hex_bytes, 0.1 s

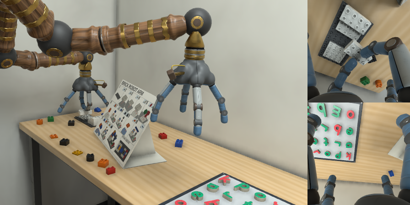R 124 272 892, 0 100 0, -9 0 100, 195, tips 0 -110 179, 109 0 179, 0 109 179, -109 0 179. L -341 461 1556, 0 100 -1, 50 -1 -87, 17, tips 0 18 163, 134 0 168, 0 -19 164, -133 0 167. Base. Camera 540, 1 25 97, 100 -5 0

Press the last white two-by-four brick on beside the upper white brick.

8008008008008008000008008008008008008008008008008008008008868398227FB7FF76BFCA800800800800800800800800800800800800800800800
